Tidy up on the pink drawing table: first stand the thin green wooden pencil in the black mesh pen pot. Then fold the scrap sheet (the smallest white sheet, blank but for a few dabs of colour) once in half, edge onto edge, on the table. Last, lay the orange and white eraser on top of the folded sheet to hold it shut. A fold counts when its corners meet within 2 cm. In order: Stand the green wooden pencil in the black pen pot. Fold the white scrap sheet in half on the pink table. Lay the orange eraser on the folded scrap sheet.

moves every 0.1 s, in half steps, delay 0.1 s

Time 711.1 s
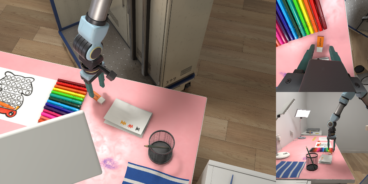C559 R461753403500600500563500578045e489613442

R499506498500500500500
R500498500
hold
hold
hold
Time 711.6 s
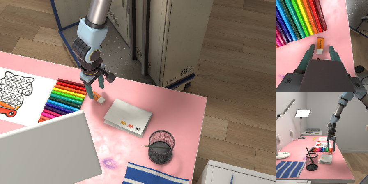C559 R460754403500600500563500578045e488614440

hold
R502500499
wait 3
R501506490500500500493
R503516482
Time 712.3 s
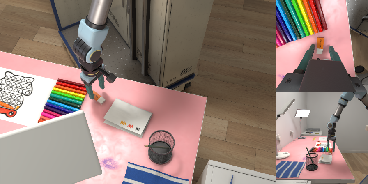C559 R461755402500600500563500578045e488615440

R501526486
R501526494
R500518500
hold
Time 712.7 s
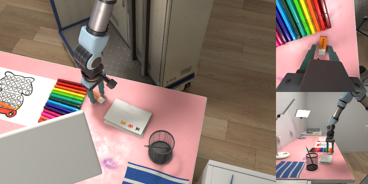C559 R461760400500600500563500578038e489619437

hold
R500498500500500500478
hold
hold
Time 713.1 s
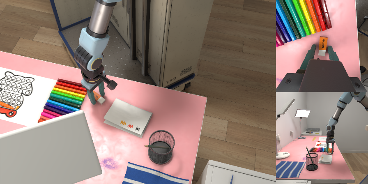C559 R461760400500600500563500578034e488620437

hold
hold
hold
R499498503500500500494
hold
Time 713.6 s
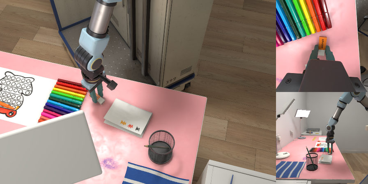C559 R461760400500600500563500578021e488620437

R500498500
hold
hold
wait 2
R500482500
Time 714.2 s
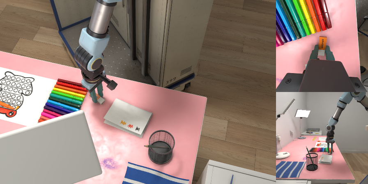C559 R461760400500600500563500578021e488620437

R505464497500498500500
R528450480500492500500
R553450460500488500500
R576468444501482502500
